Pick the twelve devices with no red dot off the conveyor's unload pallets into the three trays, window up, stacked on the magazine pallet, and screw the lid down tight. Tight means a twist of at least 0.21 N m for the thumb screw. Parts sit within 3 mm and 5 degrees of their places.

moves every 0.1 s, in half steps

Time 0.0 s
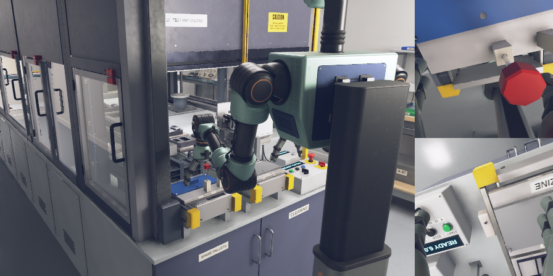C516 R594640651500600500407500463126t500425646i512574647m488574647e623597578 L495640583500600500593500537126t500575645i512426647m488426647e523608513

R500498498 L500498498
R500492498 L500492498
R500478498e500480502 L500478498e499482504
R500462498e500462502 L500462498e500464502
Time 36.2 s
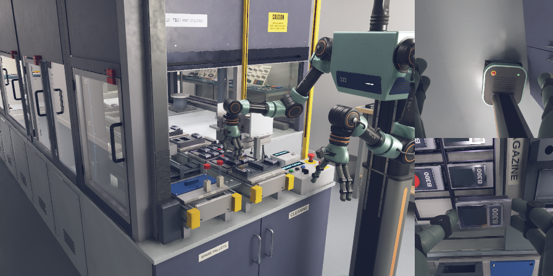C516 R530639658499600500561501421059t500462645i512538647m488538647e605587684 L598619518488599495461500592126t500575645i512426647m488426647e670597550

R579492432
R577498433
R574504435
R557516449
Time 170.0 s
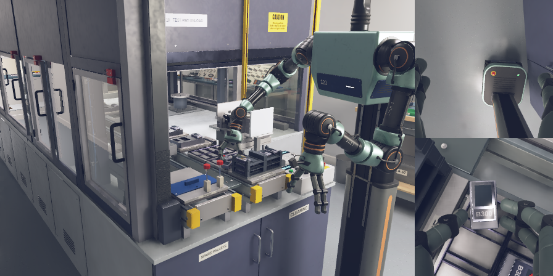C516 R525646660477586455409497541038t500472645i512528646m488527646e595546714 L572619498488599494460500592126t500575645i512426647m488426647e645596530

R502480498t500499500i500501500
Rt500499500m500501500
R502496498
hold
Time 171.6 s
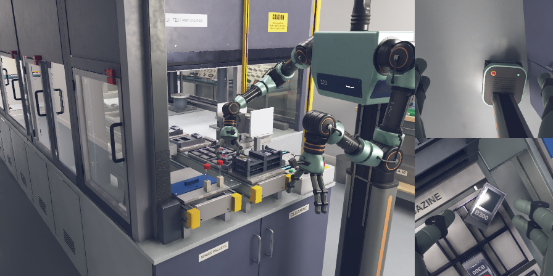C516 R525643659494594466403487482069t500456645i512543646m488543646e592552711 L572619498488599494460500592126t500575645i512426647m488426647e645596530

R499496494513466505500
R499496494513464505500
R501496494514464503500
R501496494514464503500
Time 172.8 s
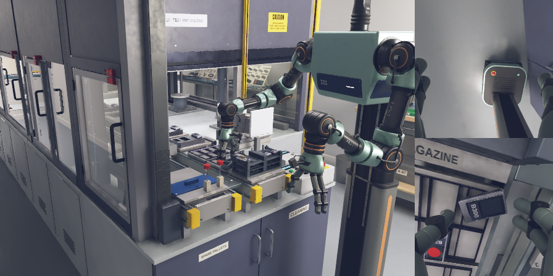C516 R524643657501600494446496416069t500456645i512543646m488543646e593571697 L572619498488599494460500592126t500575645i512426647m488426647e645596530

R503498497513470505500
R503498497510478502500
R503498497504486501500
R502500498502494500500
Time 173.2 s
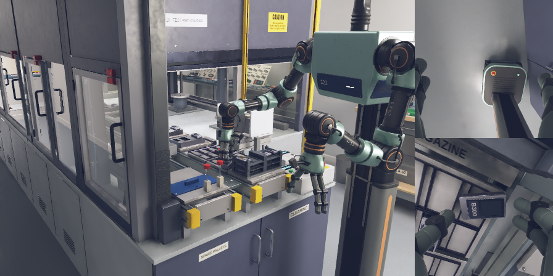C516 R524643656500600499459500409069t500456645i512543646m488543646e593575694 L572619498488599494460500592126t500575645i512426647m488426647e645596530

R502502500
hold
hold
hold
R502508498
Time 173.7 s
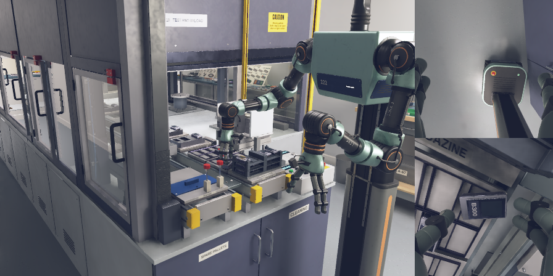C516 R523644656500600500459500409069t500456645i512543646m488543646e593575693 L572619498488599494460500592126t500575645i512426647m488426647e645596530

R502518500
R502524500
R502524500
R502516498
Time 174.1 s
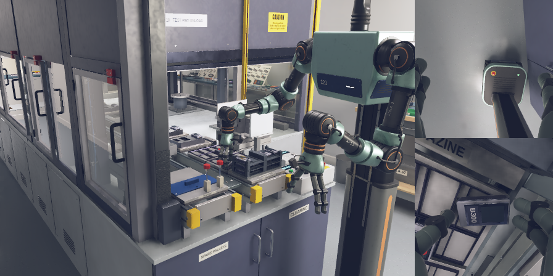C516 R523649657500600500459500409069t500456645i512543646m488543646e595578690 L572619498488599494460500592126t500575645i512426647m488426647e645596530

hold
hold
hold
Rt500505500i500495500m500495500
hold
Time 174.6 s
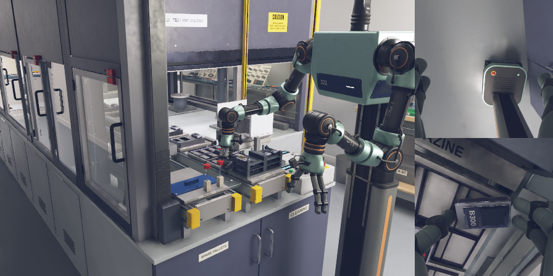C516 R523650657500600500459500409065t500458645i512541646m488541647e595579690 L572619498488599494460500592126t500575645i512426647m488426647e645596530

Rt500505500i500495500m500495500
Rt500505500i500495500m500495500
Rt500503500i500498500m500498500
Rt500509499i500493499m500493499
Rt500516497i500489498m500489498
Rt500518497i500487498m500487498
R502486500t500518496i500486498m500486498
R502466498t500518497
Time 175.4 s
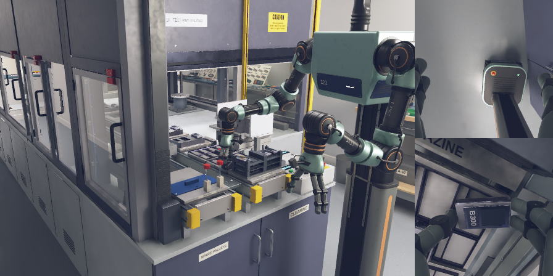C516 R523649657500600500459500409059t500462645i512538646m488538646e595578690 L572619498488599494460500592126t500575645i512426647m488426647e645596530

R502456498500508502500
R502460500500522502500
R502464500500532500500
R502466500500536500500
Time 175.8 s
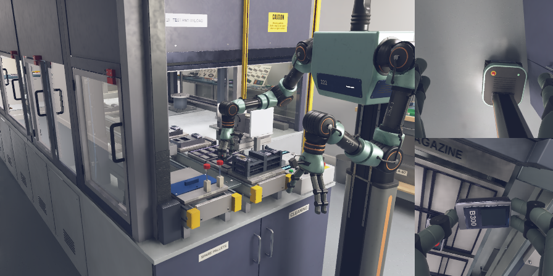C516 R523641657499600500447500415059t500462645i512538646m488538646e593573695 L572619498488599494460500592126t500575645i512426647m488426647e645596530

R502468498500538500500
R504468499500538500500
R502466498500538500500
R502466500500538500500
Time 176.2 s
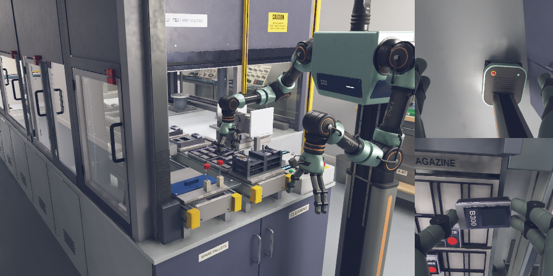C516 R523634657499600500426500433059t500462645i512538646m488538646e591568699 L572619498488599494460500592126t500575645i512426647m488426647e645596530

R502468498500538500500
R505468497500538498500
R509468496500538500500
R512470494500538500500
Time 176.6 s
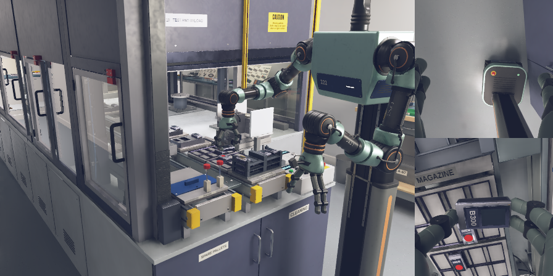C516 R524628656500600500410500456059t500462645i512538646m488538646e588563703 L572619498488599494460500592126t500575645i512426647m488426647e645596530

R519478490500538500500
R524488485500538500500
R528494484500538500500
R531498482500538500500
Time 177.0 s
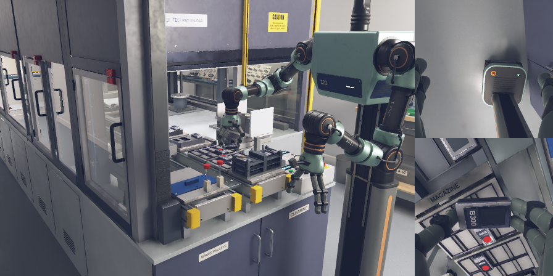C516 R528625654500600500402500483059t500462645i512538646m488538646e589561705 L572619498488599494460500592126t500575645i512426647m488426647e645596530

R528498484500538500500
R528496484500536500500
R528496484500538500500
R529498482500538500500
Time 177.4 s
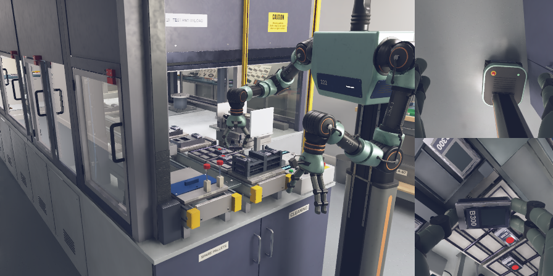C516 R533625650500600501401500510059t500462645i512538646m488538646e591562705 L572619498488599494460500592126t500575645i512426647m488426647e645596530

R529498482500538500500
R531498482500538500500
R528498484500538500500
R528498484500538500500
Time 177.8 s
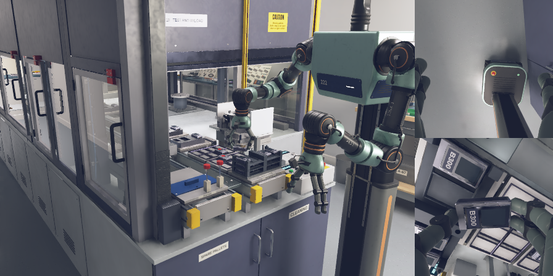C516 R539625647500600501407500538059t500462645i512538646m488538646e594564704 L572619498488599494460500592126t500575645i512426647m488426647e645596530

R528498484500538500500
R529498482500536500500
R529498482500538500500
R529496482500538500500
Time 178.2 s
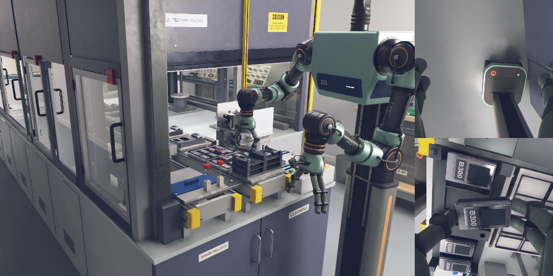C516 R544625643500600500421500562059t500462645i512538646m488538646e599569701 L572619498488599494460500592126t500575645i512426647m488426647e645596530

R528500484500536500500
R526506485500532500500
R521518488500524500500
R514532493500512500500
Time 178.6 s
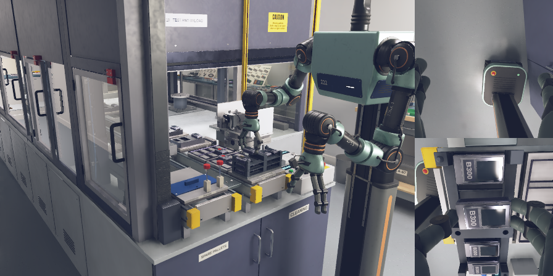C516 R549627640500600500438500578059t500462645i512538646m488538646e605574697 L572619498488599494460500592126t500575645i512426647m488426647e645596530

R509532498
R504518499
hold
R500500500
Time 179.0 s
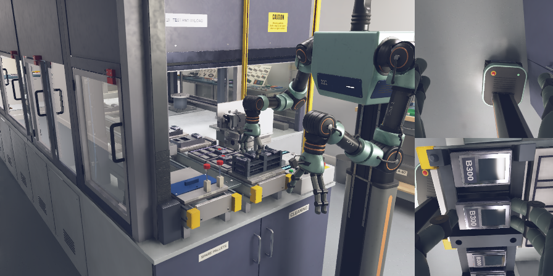C516 R550632640501600500439500579059t500462645i512538646m488538646e609578693 L572619498488599494460500592126t500575645i512426647m488426647e645596530

hold
hold
hold
R504508499
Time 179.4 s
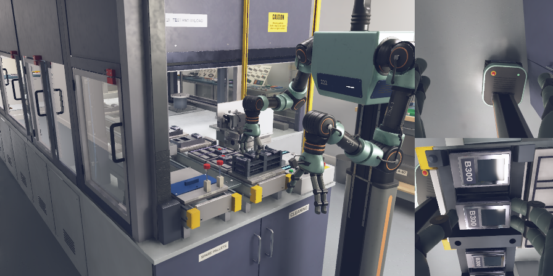C516 R550632640500600500439500579059t500462645i512538646m488538646e609578693 L572619498488599494460500592126t500575645i512426647m488426647e645596530

R505516497500500502500
R502512498
R502504498
hold
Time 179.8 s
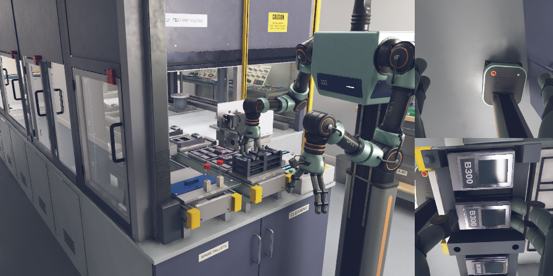C516 R550635640500600500439500579059t500462645i512538646m488538646e611579691 L572619498488599494460500592126t500575645i512426647m488426647e645596530

hold
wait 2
R502496500t500509499i500493500m500493500
Rt500500499i500499500m500499500
R502494500t500499500i500501500m500501500
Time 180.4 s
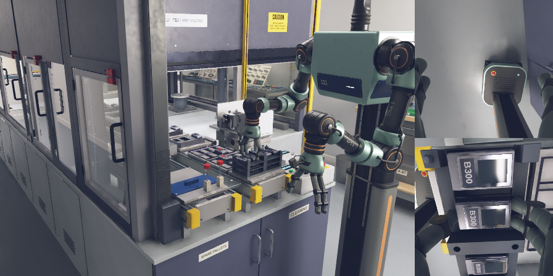C516 R550635640500600500439500579061t500460645i512538647m488539647e611579691 L572619498488599494460500592126t500575645i512426647m488426647e645596530

R502492498t500497500i500503500m500503500
R502478498t500497500i500504500m500504500
R502462498t500498500i500503500m500503500
R502458500t500498500i500501500m500501500
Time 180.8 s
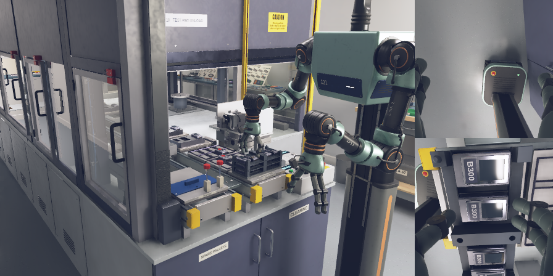C516 R550629640500600500439500579067t500458645i512542647m488542647e608577694 L572619498488599494460500592126t500575645i512426647m488426647e645596530

R502462500500494500500
R502476500500466500500
R502488498500434500500
R502498498500410500500
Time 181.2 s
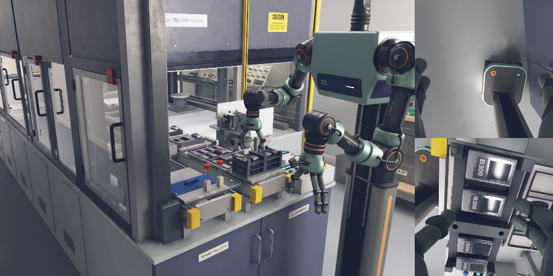C516 R550625640500600500417500555068t500457645i512542647m488542647e604573698 L572619498488599494460500592126t500575645i512426647m488426647e645596530

R502500498500394500500
R504498501500388500500
R504498501500386500500
R502498500500386500500
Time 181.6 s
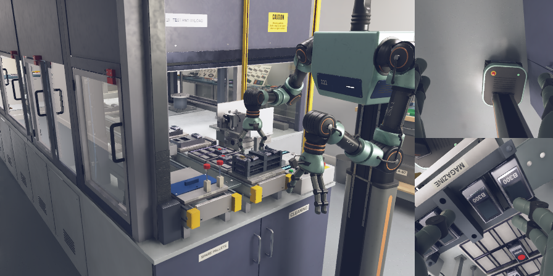C516 R550626640500600500403500476068t500457645i512542647m488542647e604572698 L572619498488599494460500592126t500575645i512426647m488426647e645596530

R502498500500394500500
R502498500500434500500
R502498498500476500500
R502498498500496500500
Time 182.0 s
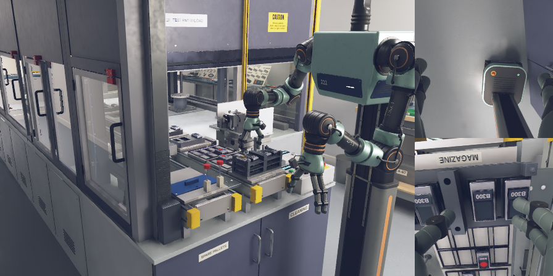C516 R550626640500600499420500441068t500457645i512542647m488542647e604572698 L572619498488599494460500592126t500575645i512426647m488426647e645596530

hold
hold
R488498506500488500500t500504500i500496500m500496500
R473498508500474500500t500512500i500488500m500488500
R465498510500466500500t500512500i500488500m500488500
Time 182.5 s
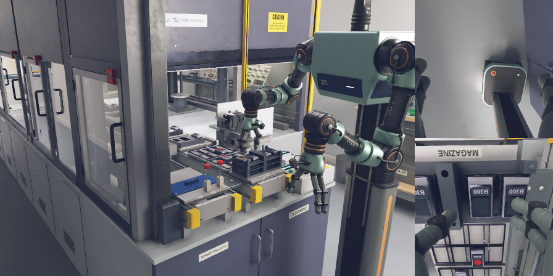C516 R547625641500600500425500433060t500461645i512538647m488538647e601572699 L572619498488599494460500592126t500575645i512426647m488426647e645596530

R467500511500462500500t500512500i500488500m500488500
R467498511500462502500t500512500i500488500m500488500
R469498509500462502500t500502500i500498500m500498500
R469500511500462500500t500507499i500494499m500494499
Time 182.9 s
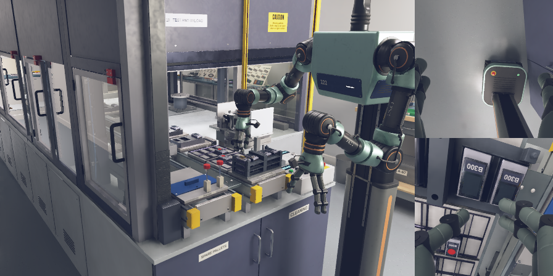C516 R539626643500600499447499415033t500475645i512525647m488525647e596571699 L572619498488599494460500592126t500575645i512426647m488426647e645596530

R469500509500462500500t500504500i500495500m500495500
R467500511500462500500t500506499i500495499m500495499
R467502509500462500500t500502500i500498500m500498500
R469506509502464502500t500503499i500498499m500497499
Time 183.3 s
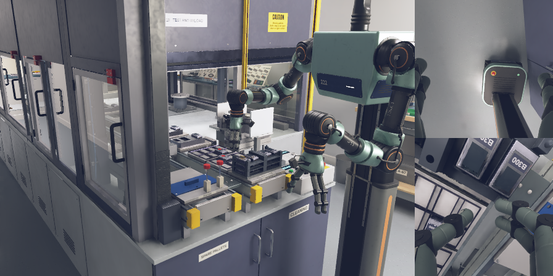C516 R532626645501600499472499404025t500479645i512521646m488521646e593572697 L572619498488599494460500592126t500575645i512426647m488426647e645596530

R469508509502462502500t500508497i500494498m500493498
R469508511500462500500t500501500i500499500m500499500
R469508511500462500500t500504499i500496499m500497499
R471512510500462502500t500495503i500502502m500503502
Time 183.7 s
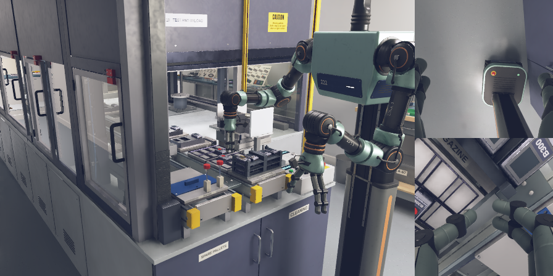C516 R525629648501600500499500400018t500483644i512518645m488517645e590574693 L572619498488599494460500592126t500575645i512426647m488426647e645596530

R472514508500462502500
R473516508500462500500t500496501i500503501
R473516508502464500500m500501500
R476518507502464502500
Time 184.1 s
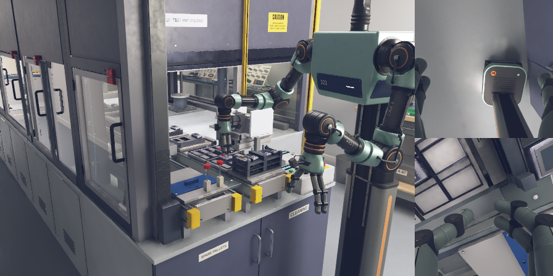C516 R518632650501600500527499404024t500479645i512520646m488520647e587577689 L572619498488599494460500592126t500575645i512426647m488426647e645596530

R476522507500462502500
R478524507500462500500
R480526508500462500500
R483524504500470502500
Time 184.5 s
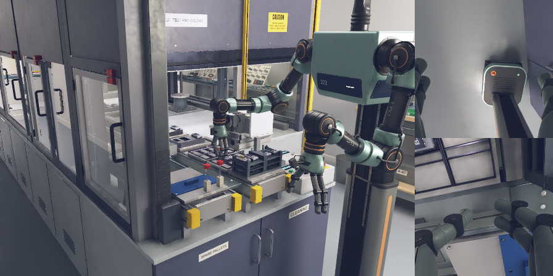C516 R513638651501600500552499415024t500479645i512520646m488520647e585580684 L572619498488599494460500592126t500575645i512426647m488426647e645596530

R485524505502476502500
R493514503
R498504502500496500500
R502498500
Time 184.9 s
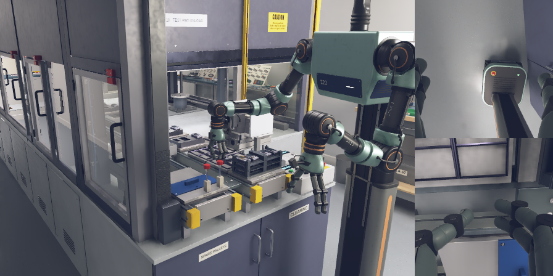C516 R511642652501600500561499421024t500479645i512520646m488520647e584581681 L572619498488599494460500592126t500575645i512426647m488426647e645596530

hold
B501500500
B506504500
B516512500
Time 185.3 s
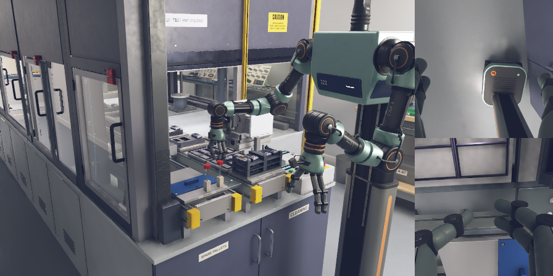C516 R510641652501600500561499421024t500479645i512520646m488520647e584581681 L572619498488599494460501592126t500575645i512426647m488426647e644596529

B527520500
B538527500
B546533500
B550536500
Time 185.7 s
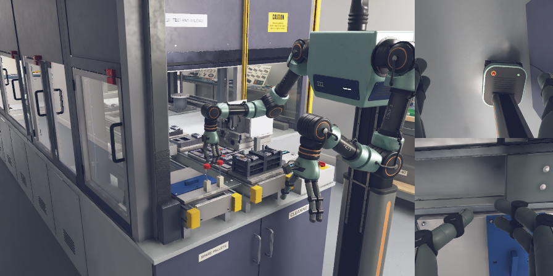C516 R501641636501600500561499421024t500479645i512520646m488520647e574581665 L563619482488599494460501592126t500575645i512426647m488426647e635596513

B551538500
B549535500
B545532500
B536526500
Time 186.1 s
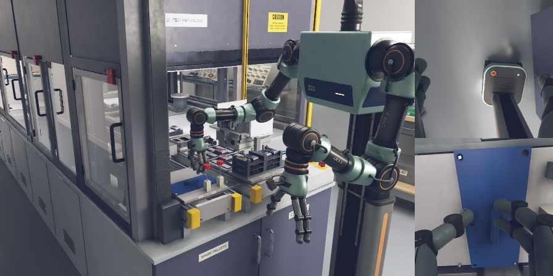C516 R487641613501600500561499421024t500479645i512520646m488520647e561581644 L549620459488599495460500592126t500575645i512426647m488426647e621596492

B527520500
B516512500
hold
hold
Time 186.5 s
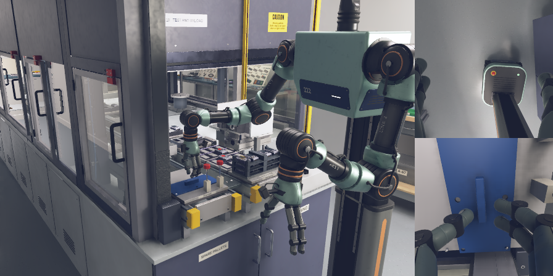C516 R482641605501600500561500421024t500479645i512520646m488520647e556581636 L544620451488599495460500592126t500575645i512426647m488426647e617597484

hold
hold
hold
hold
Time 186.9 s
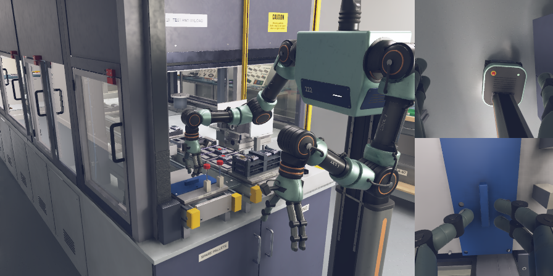C516 R483641607501600500561499421024t500479645i512520646m488520647e556581635 L544619453488599494460501592126t500575645i512426647m488426647e616596484

hold
hold
hold
hold
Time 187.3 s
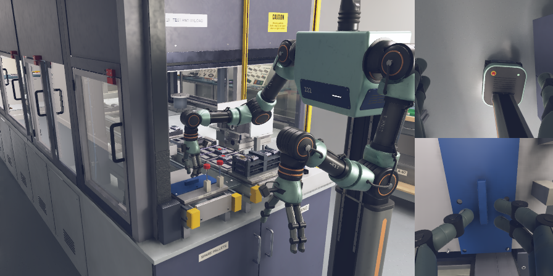C516 R482641606501600500561499421024t500479645i512520646m488520647e556581635 L544619452488599494460500592126t500575645i512426647m488426647e617596484

R502514500
R500530500
R500540498
R500538498502500502500
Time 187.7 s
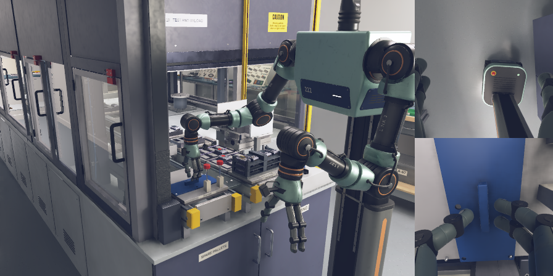C516 R482647606501600500561499421024t500479645i512520646m488520647e557583633 L544619452488599494460500592126t500575645i512426647m488426647e616596484

R502526500
R504508501
hold
hold
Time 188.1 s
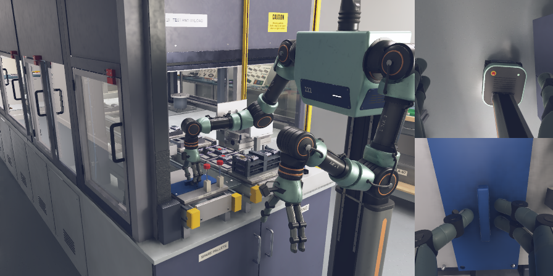C516 R482651606500600500561500421024t500479645i512520646m488520647e557584631 L544619452488599494460500592126t500575645i512426647m488426647e617596484

Rt500503500i500496500m500496500
Rt500504500m500495500
Ri500496500
Rt500504500i500496500m500495500
